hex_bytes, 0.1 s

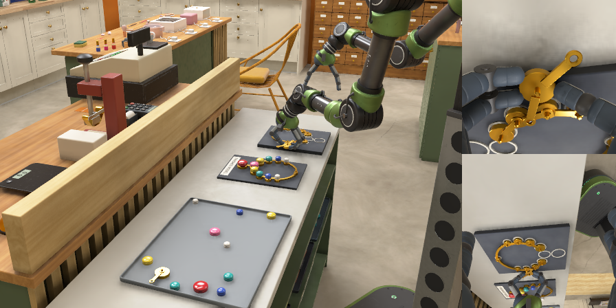R 391 615 2105, -8 97 -25, 95 0 -32, 126, tips 0 -75 146, 12 74 147, -12 74 147. L 216 771 1795, 4 100 6, -85 0 52, 25, tips 0 22 129, 12 -21 131, -12 -21 130. Base. Camera 1608, 0 41 91, 100 0 0

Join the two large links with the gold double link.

8008008008008008000008008008008008008008008008007FE8017D3805821800EA4800800800800800800800800800800800800
